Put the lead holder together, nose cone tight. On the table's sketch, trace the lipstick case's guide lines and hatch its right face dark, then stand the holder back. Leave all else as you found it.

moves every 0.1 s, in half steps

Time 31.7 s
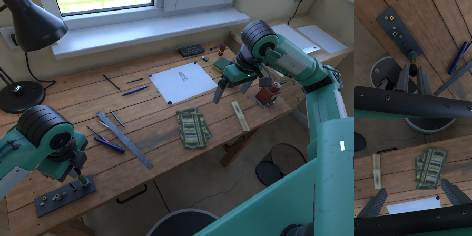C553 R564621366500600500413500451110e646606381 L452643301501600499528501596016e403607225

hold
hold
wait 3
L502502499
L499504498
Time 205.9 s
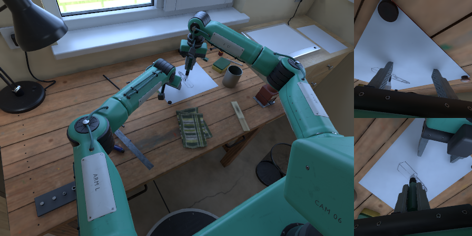C553 R537653436500600501400500502014e616607387 L519672426522582553408500538079e463620316

R502500498
R504500499
R504500499
R504500499
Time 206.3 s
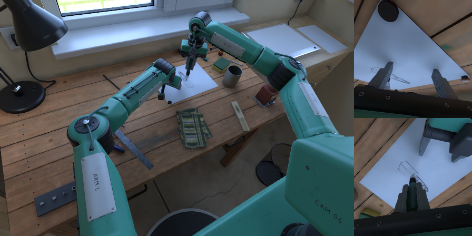C553 R538653436500600501400500502014e616607387 L519672426522582553408500538079e463620316

R504500499
R506500501
hold
hold
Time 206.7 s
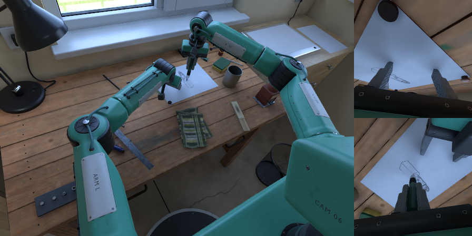C553 R538653436500600500400500502014e617607387 L519672426522582553408500538079e463620316

R502500498
hold
hold
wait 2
R500500500
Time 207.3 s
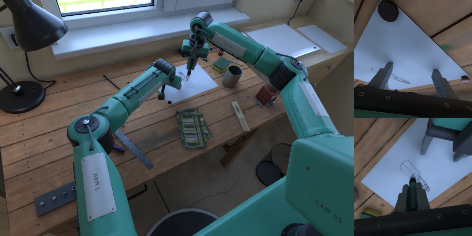C553 R539653436500600501400500502014e617607387 L519672426522582553408500538079e463620316

hold
R500500500
R500500502
hold
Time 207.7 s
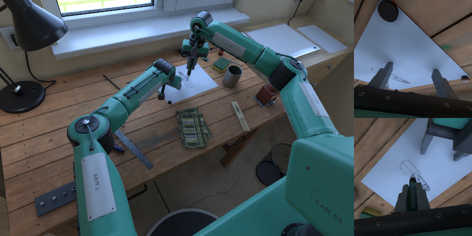C553 R539653437500600500400500502014e617607387 L519672426522582553408500538079e463620316

R502500502
R502500502
R504500503
R504500503
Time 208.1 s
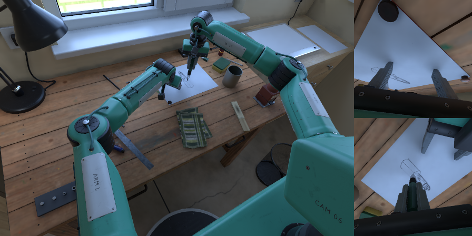C553 R539653437500600500400500502014e617607387 L519672426522582553408500538079e463620316

hold
R502500500
R504500501
R504500503
